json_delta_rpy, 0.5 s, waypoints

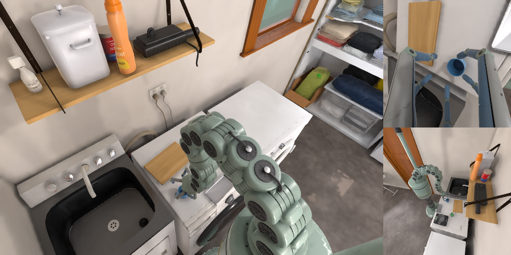R 463 -6 989, 44 -1 -90, -72 60 -35, 87, tips 0 -50 191, 48 -16 192, 29 40 191, -29 40 191, -48 -15 192. Camera 76 288 2060, 48 -42 -77, -64 -77 3

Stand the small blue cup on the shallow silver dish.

{"arm": {"position": {"x": -8.1, "y": -0.7, "z": -65.8}, "rotation": {"roll": 0.0, "pitch": 0.2, "yaw": 0.0}, "thumb": {"thumb_x": 0.0, "thumb_y": -0.4, "thumb_z": 0.5}, "index": {"index_x": 0.4, "index_y": 0.1, "index_z": 0.0}, "middle": {"middle_x": 0.0, "middle_y": 0.4, "middle_z": 0.0}, "ring": {"ring_x": 0.0, "ring_y": 0.4, "ring_z": 0.0}, "little": {"little_x": -0.4, "little_y": 0.1, "little_z": 0.0}}}
